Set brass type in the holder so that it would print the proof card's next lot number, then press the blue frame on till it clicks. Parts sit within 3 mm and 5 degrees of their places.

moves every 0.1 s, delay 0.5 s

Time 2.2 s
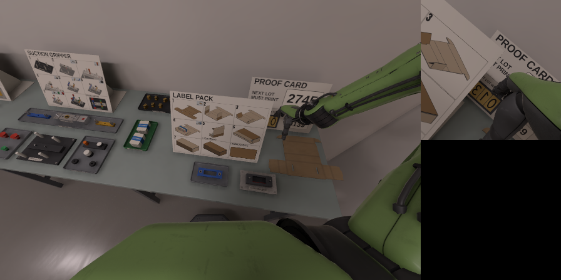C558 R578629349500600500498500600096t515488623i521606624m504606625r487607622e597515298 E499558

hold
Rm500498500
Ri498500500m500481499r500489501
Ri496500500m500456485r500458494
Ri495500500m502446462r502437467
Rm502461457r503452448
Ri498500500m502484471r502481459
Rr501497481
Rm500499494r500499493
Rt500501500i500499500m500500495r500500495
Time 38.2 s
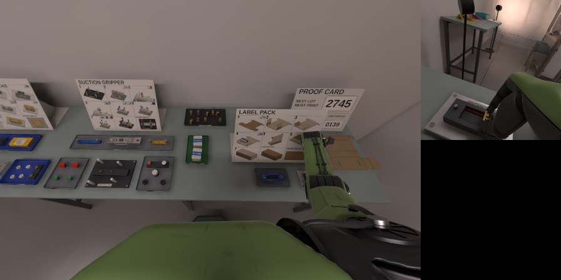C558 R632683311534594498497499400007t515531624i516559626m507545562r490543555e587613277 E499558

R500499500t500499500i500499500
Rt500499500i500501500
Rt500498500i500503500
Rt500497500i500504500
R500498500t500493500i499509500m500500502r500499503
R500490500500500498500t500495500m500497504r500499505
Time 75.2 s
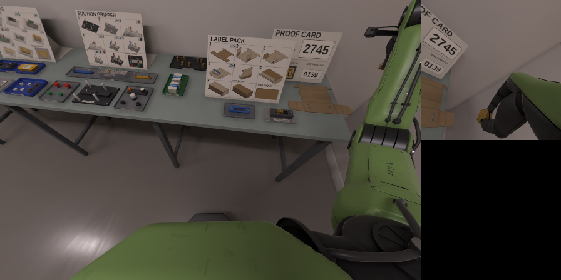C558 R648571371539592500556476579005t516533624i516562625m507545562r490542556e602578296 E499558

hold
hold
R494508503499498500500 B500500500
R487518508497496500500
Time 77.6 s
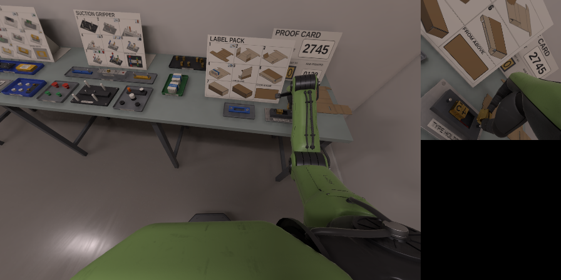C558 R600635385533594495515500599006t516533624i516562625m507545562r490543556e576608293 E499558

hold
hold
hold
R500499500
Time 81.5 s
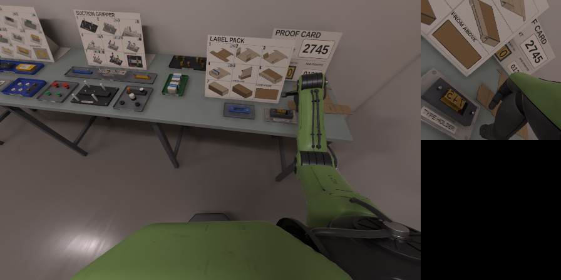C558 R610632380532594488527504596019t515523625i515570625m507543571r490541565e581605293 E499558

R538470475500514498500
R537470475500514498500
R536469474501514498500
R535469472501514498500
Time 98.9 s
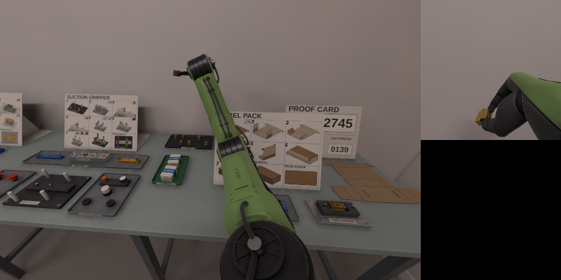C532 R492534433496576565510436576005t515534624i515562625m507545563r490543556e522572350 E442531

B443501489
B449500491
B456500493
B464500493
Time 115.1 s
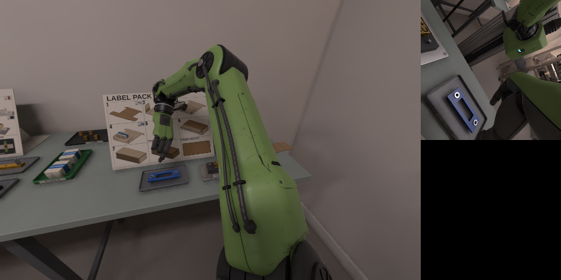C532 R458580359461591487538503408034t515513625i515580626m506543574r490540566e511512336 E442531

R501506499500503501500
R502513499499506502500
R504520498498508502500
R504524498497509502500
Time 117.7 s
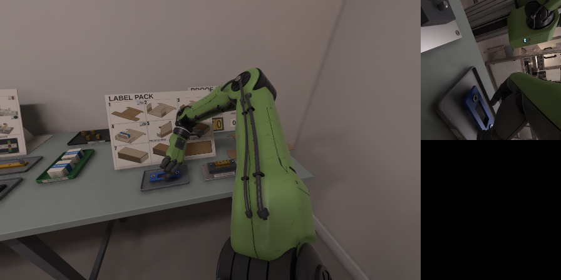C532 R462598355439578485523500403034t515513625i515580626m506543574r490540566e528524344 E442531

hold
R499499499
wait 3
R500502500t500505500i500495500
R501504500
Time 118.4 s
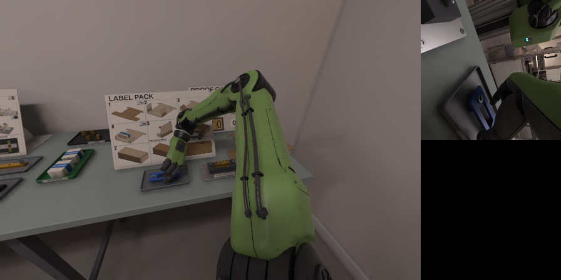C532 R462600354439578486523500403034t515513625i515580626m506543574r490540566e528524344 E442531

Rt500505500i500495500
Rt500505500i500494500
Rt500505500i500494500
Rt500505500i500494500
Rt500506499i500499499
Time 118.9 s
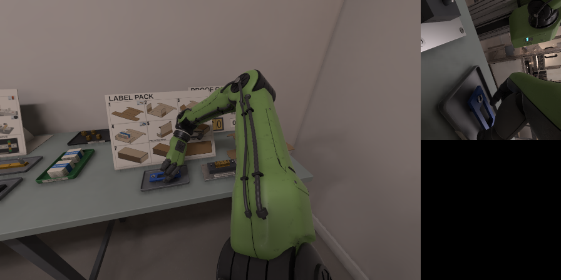C532 R462600354439578486523500403030t515515625i515578626m506543574r490540566e528524344 E442531

R500499500t500507498i501493498
R500493500t500513497i501486497m500500497r500500497
R500485499499499501500t501517496i502480495
R499475498499498501500m500500497r500500497
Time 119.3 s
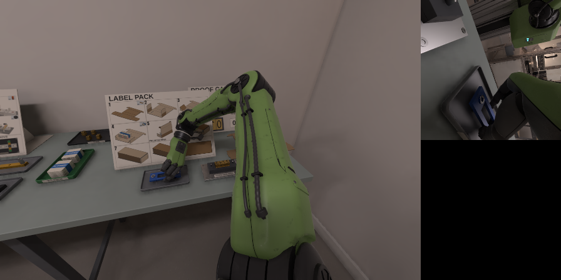C532 R462601354439578486523500403021t516521625i515571626m506543574r490540566e528525344 E442531

R499468497500496501500m500500497r500500497
R499467494501491499500t501518496i502483496m500500497
R499471490502487498500m500500497r500500497
R499477489502486498500
R500483491501488499500m500500497r500501497
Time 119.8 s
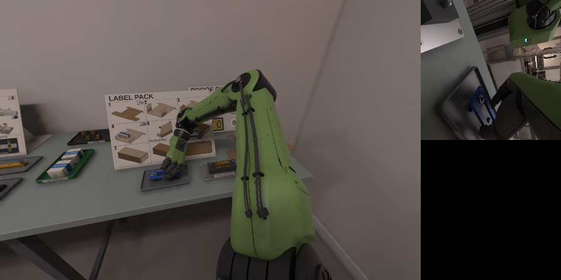C532 R462598354438577485523499403019t515523624i515570625m506543571r490540564e529524344 E442531

R501490494500491500500
R501494496500493500500
Rm500501498r500501499
hold
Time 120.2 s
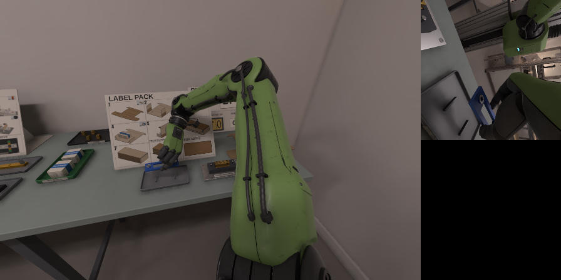C532 R462585352441578479535501406019t515523625i515570625m506543568r490540560e526517340 E442531

hold
R501500500m500501499r500501499
B502500493
B504500479
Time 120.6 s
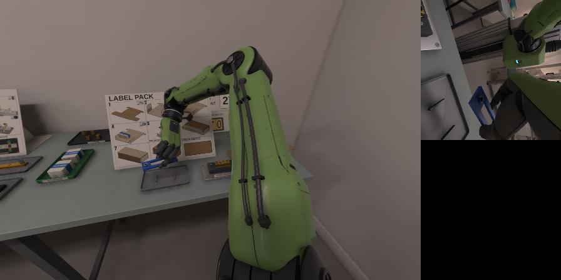C532 R462580348446579472548501412019t515523625i515570625m506543565r490541557e522513338 E442531

B508500463
B511500450
B513499440
B514499432
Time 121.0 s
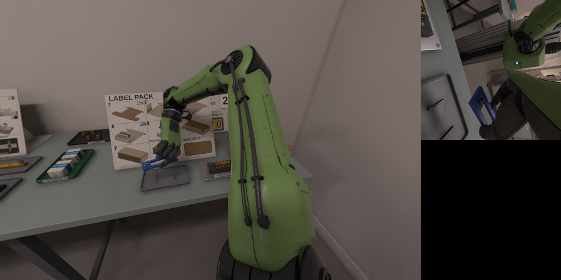C532 R462579348446579471549501413020t515523625i515570625m506545563r490542556e522513338 E442531

R501499500 B515499428
B515499427
B515499430
B514499436
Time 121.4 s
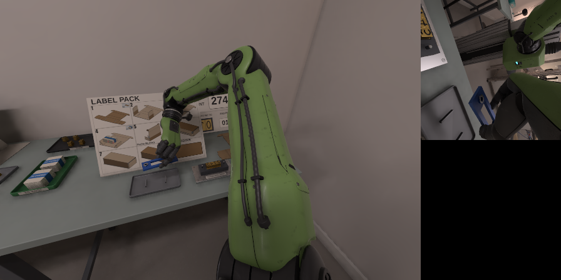C532 R462579348446579471549501413020t515523625i515570625m506545563r490543556e524513338 E442531

B512499445
B509499456
R500500499 B506500470
B503500485
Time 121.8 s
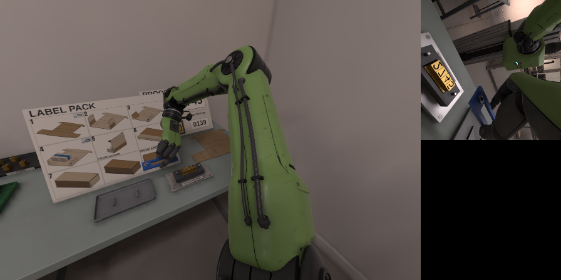C532 R462579349446579471549501413020t515523625i515570625m506545563r490543556e522513338 E442531

R499500498
hold
hold
hold
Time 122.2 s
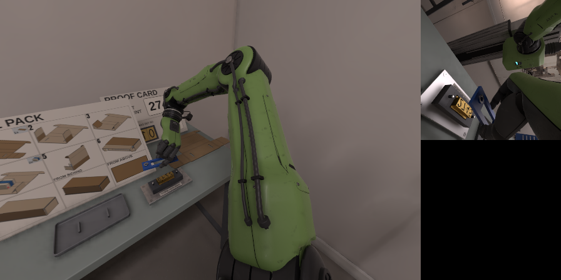C532 R462579349446579471548501413020t515523625i515570625m506545563r490543556e522513338 E442531

R500505499500496500500
R499512497500492500500
R497520494499489500500
R496525491499488501500
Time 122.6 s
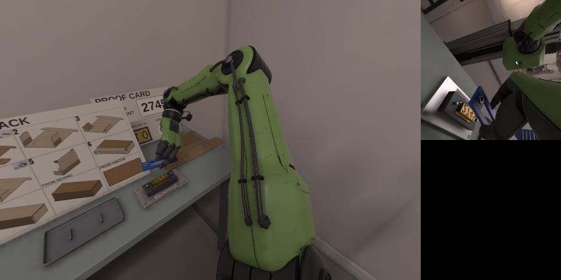C532 R462580348446579471548501413020t515523625i515570625m506545563r490543556e522513338 E442531

R496522491499489501500
R497516494500492501500
R499508497500496500500
hold
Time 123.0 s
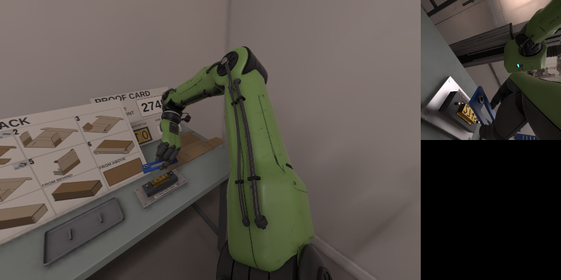C532 R462583347448579467555501417020t515523625i515570625m506545563r490543556e516514339 E442531

hold
hold
R499500500501499499500
R498501500
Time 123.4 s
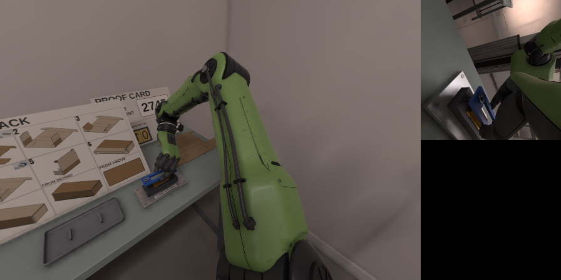C532 R461591344452578459566501425020t515523625i515570625m506545563r490543556e510516339 E442531

R498503500501499499500
R500504499
R500504499
R500503500
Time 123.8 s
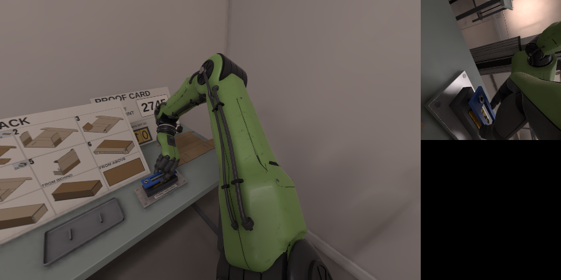C532 R461592344453578458567500426020t515523625i515570625m506545563r490543556e509516339 E442531

R500502500
hold
hold
hold
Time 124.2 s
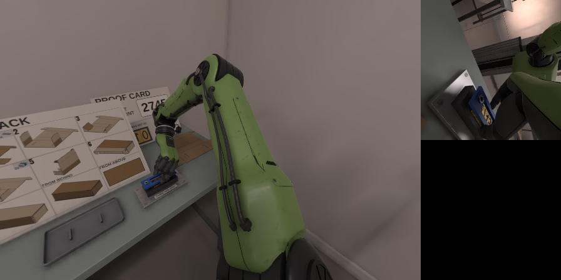C532 R460593344454579458567500426020t515523625i515570625m506545563r490543556e507516339 E442531

R501501500
R501502500499500500500
R501504500
R501504499
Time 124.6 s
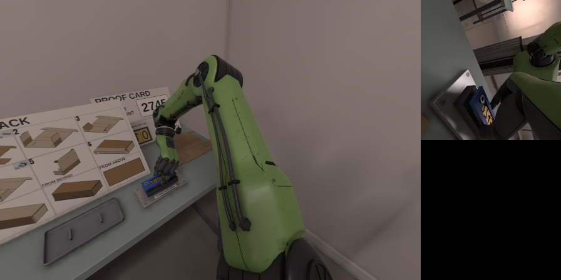C532 R460594344455579458567500426020t515523625i515570625m506545563r490543556e507517339 E442531

R500503499
R500502500500499500500
hold
hold
R500499499t500513497i502487497
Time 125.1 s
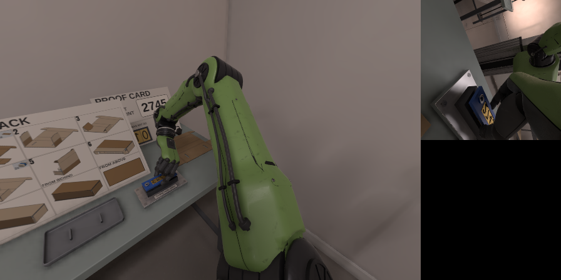C532 R461595344454578458567500426020t515523625i515570625m506545563r490543556e507518340 E442531

R500498499t500504499i501495499
Rt500499500i500501500
Rt500498500i500502500
Rt500497500i500503500
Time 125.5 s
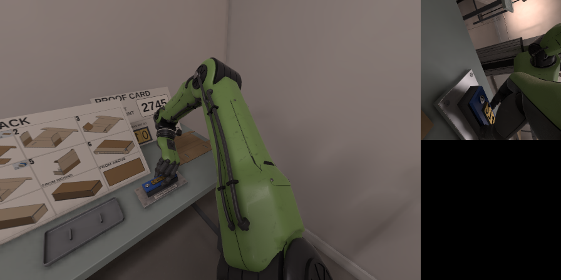C532 R461596344455578457568499427020t515523625i515570625m506545563r490543556e507518340 E442531

R500498500t500497500i500504500
R500493500500501500500t500497500i500504500m500499505r500498504
R500489500501502500500m500498507r500499505
R500492500t500499500m500498508r500499506
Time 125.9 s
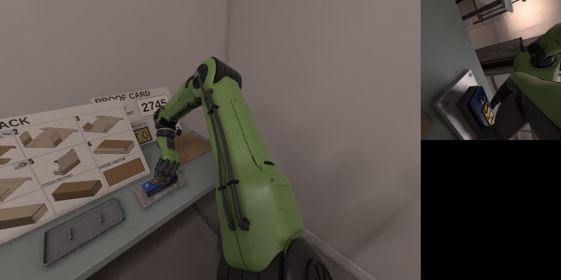C532 R461595344455578457568499427023t515521625i515571626m506545563r490543556e507518340 E442531

Rm500500506r500499506
Rm500501504
hold
R500500500t500505500i500495500m500500502r500500501
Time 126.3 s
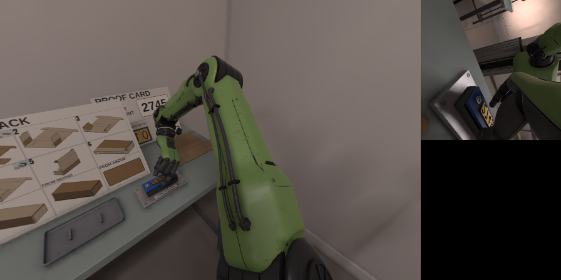C532 R461593344454579458567500426028t515517625i515576626m506544567r490541559e508516339 E442531

R500502500t500513500i500488500m500500501r500500501
R500503500500500501500i500488500
Rt500505499i500495499
R500501500t500502500i500497500
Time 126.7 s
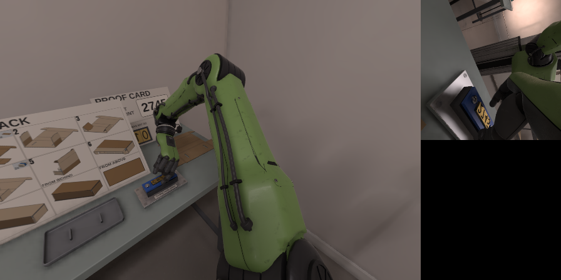C532 R461592344454579459567500426029t515517625i515577626m506544573r490540565e508516339 E442531

Rt500503499i500495499
Rt501510497i502489497m500500497r500500498
Rt500502500i500498500m500499500r499500500
Rt500504499i500496499m500500499r500500499
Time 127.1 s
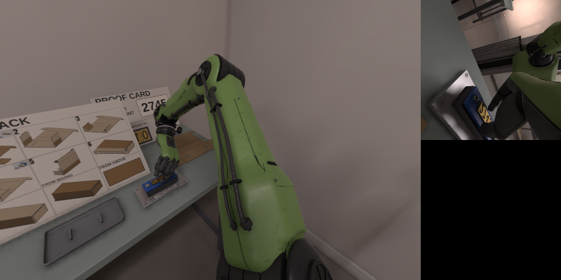C532 R461593344453578459567500426012t515528625i515565626m506544574r490540566e508516339 E442531

Rt500502500m500500498r500500498
Rt501504500i501495499r500500497
R499501500m500500497r500500497
R500503500t500504499m500500497r500500497
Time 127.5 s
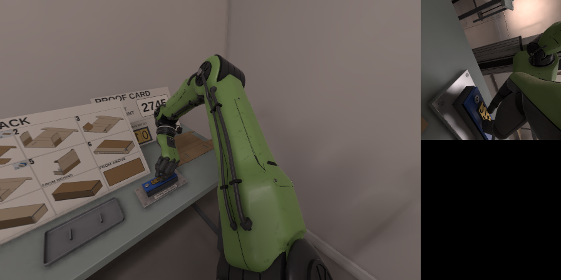C532 R461593344453578459567500426004t515533623i516560625m506543573r490540565e508517339 E442531

R500505500t500502499i500499499m500500497
R499506500t501500500i500500499r500501498
R499507500t501500500i500498500r500501499
R499508501t501499501i500499501m500500501r500501501
R499509501m500500502r500500502
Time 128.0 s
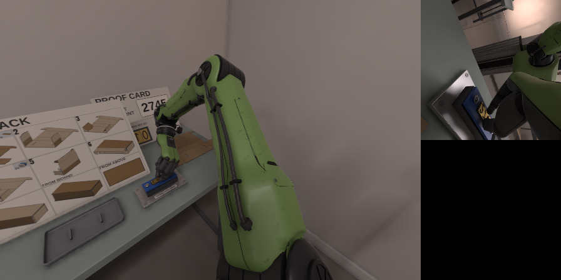C532 R460593344453578459567501426002t515535624i516559625m506544570r490540562e508517339 E442531

R499511501i500500501r500500502
R499513501t501499500m500500502r500499502
R499501502i500501500m500500502
R498501502m500500502r500500502
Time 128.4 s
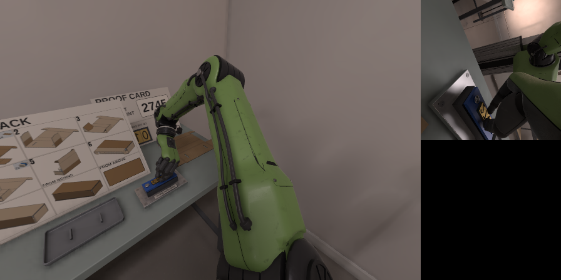C532 R460593344453578459567501426002t514535623i516559624m506544568r490541560e508517340 E442531

Ri500501500
Rm500500501r500500501
hold
hold
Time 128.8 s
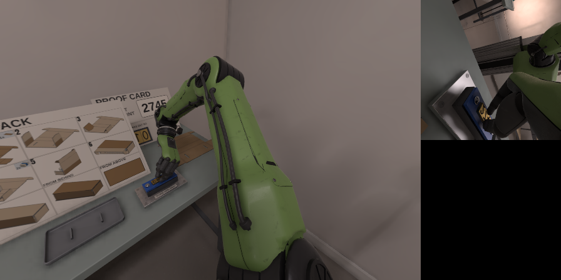C531 R461593345453578458567501426003t513533624i516557625m506543570r490541562e508517341 E442531

R498500499501500499500
R498498499
Rt500499500i500501500
Rt500498500i500502500
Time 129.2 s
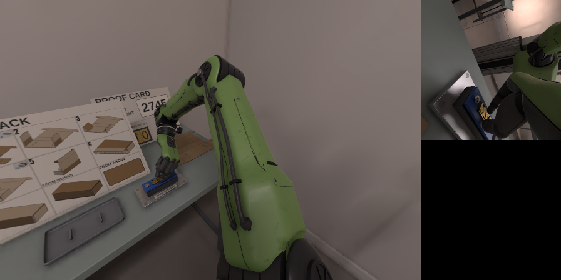C532 R461593344453578459567500426004t515533624i516560625m507544572r490541564e508517340 E442531

Rt500497500i500503500
hold
Rt500501500i499500500
Rt500501500m500500501r500500501
R501501499i499500500
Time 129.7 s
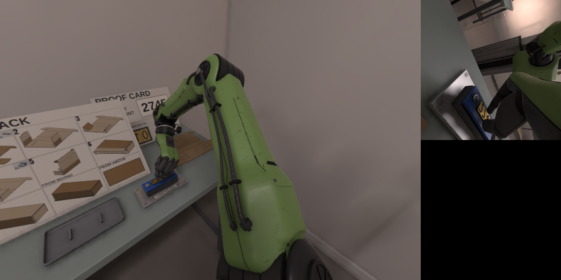C532 R460593344454579459567500426005t515533624i516560625m507544572r490541564e508516339 E442531

Rt500499500i500501500m500500502r500500501
R501501500500500500500r500500501
R500501500
R500502500
R500503499
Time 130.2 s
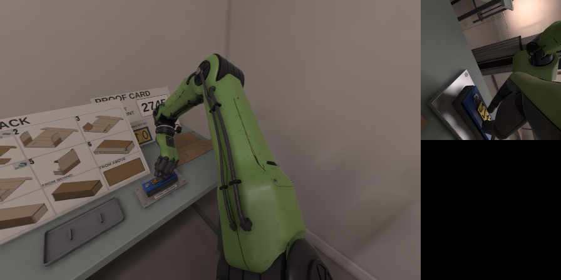C532 R460593344454579459567500426007t515531624i515562625m507543573r490541565e508516339 E442531

R500505500
R500506500
R499507500i500501501
R499509501
R499510501t501504500i500499500
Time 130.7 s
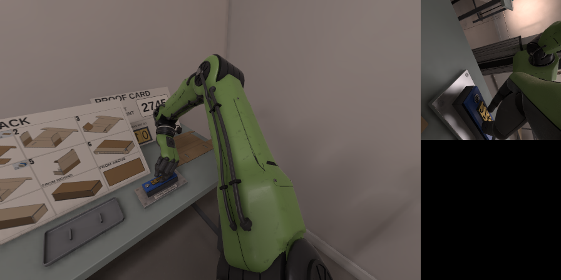C532 R460593344454579459567500426008t514530624i515563625m507543574r490541566e508516339 E442531

R499511501t501509498i501494498m500500497r500500498
R498513501t502512497i502492497r500500497
R498514501t502510497i501494498m500500497r500500497
R499501502500500500500m500500497r500500497
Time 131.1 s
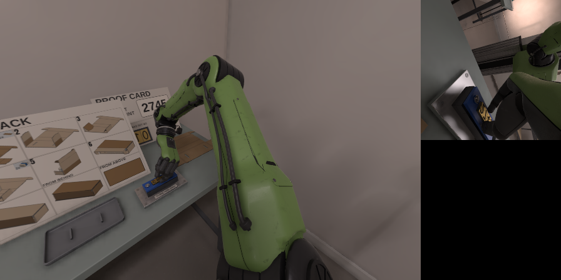C532 R461594344454579459567500426008t514530624i515562625m507543574r490541566e507517340 E442531

Rm500500497r500500497
Rm500500497
Rt502503500i501498500m500500497r500501497
Ri501497500m500500497
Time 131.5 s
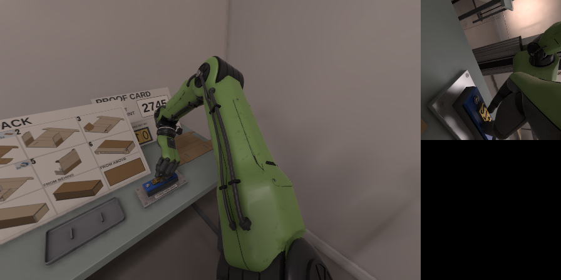C531 R461594344454579459567500426008t514529624i515561624m507544572r490541563e508517341 E442531

Rr500501499
R499499500t501502499i500497499
R498491499501501499500t500501500i500499500m500500501r500500501
R500479497500500499500t500499500i500501500
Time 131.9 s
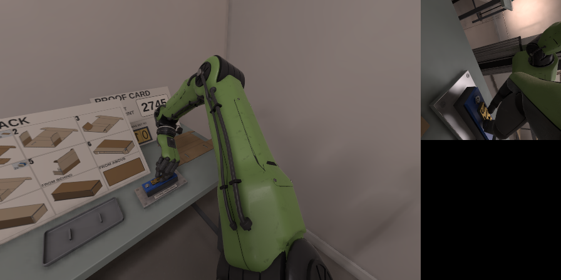C532 R461593344454578458567500426004t514533623i516560624m507544568r490541560e508517339 E442531

R506467490497499499500t500493501i500507501m500500502r500499502
R511461483495499499500t500484501i499516501m500501503r500499504
R515461479495498499500t500480501i499520501m499501504r500499505
R516466479494498499500m499500505r500499504
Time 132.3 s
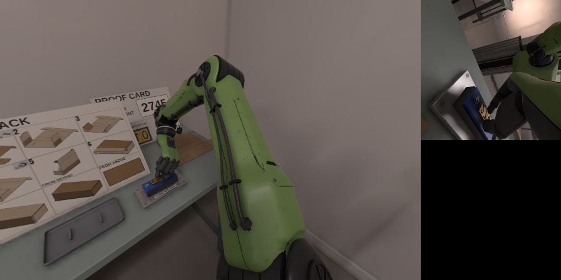C532 R461593344454578459567500426004t514533624i516560624m507544566r490542558e508517339 E442531

R514475483495498499500t501492500m500499504r500500503
R510485489497498499500i500503500m500499503
R505493495
hold
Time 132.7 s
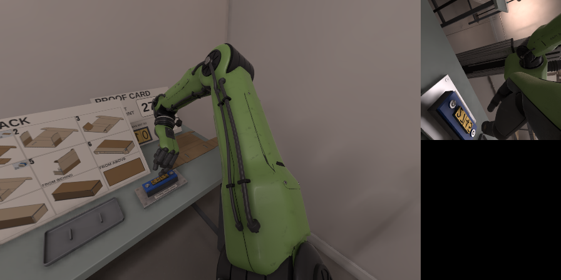C532 R463581340455578456567497426015t514526624i516567625m507544568r490541561e513511336 E442531

hold
hold
hold
R500501500500500500500
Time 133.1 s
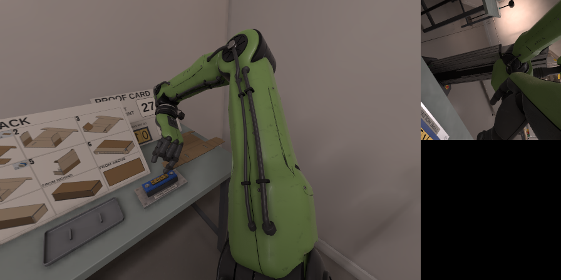C532 R469569332458576450569491428037t515511625i515582626m506543574r490540566e522506334 E442531

hold
hold
hold
hold
hold
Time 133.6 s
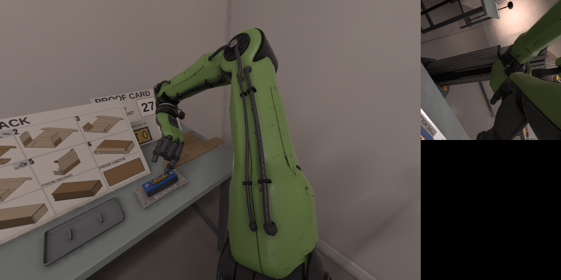C532 R469569332458576450569491428037t515511625i515583626m506543574r490541566e522506334 E442531

hold
hold
hold
hold
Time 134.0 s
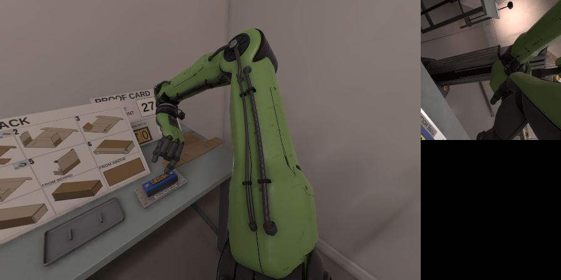C532 R469569332458576450569491428037t515511625i515583626m506543574r490541566e522506334 E442531

hold
hold
hold
hold
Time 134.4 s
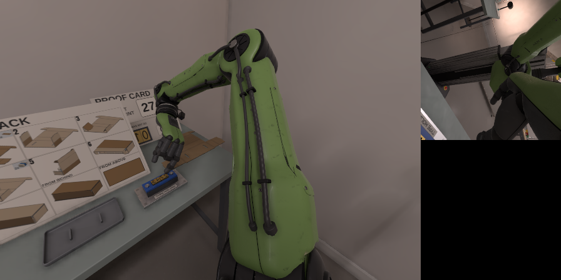C532 R469569332458576450569491428037t515511625i515583626m506543574r490541566e522506334 E442531

done
